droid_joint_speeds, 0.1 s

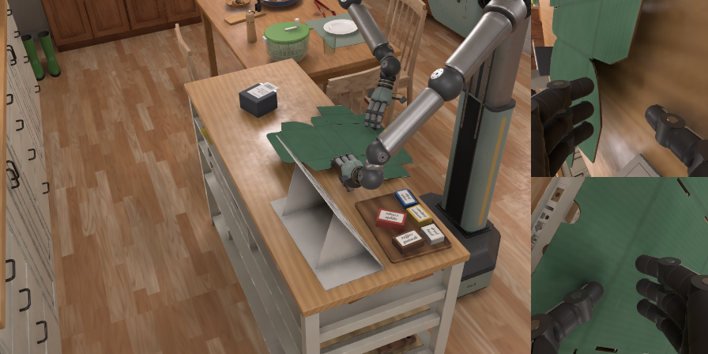R joints 50 43 -123 118 25 -46 57, 365 -42 21, 50 44 -74, 56 49 67, 29, tips 0 -24 145, 23 23 147, 0 23 147, -23 23 147. L joints 62 22 -108 22 -34 71 23, 624 194 47, -1 -85 -53, 1 53 -85, 46, tips 0 33 145, 23 -31 147, 0 -31 147, -23 -31 147. Torso joints 923. Base. Camera 1318 1542 1259, -23 -74 -63, -93 35 -7

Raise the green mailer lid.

[0.02, 0.01, 0.00, 0.04, -0.01, -0.02, 0.00, 0.76, 0.000, 0.000, 0.000, 0.000, 0.000, 0.000, 0.000, 0.000, 0.000, 0.000, 0.000, 0.000, -0.01, 0.14, 0.48, 0.66, -0.31, -0.69, -0.14, 0.64, 0.000, 0.000, 0.000, 0.000, 0.000, 0.000, 0.000, 0.000, 0.000, 0.000, 0.000, 0.000, -0.011, 0.000, 0.000, 0.00]
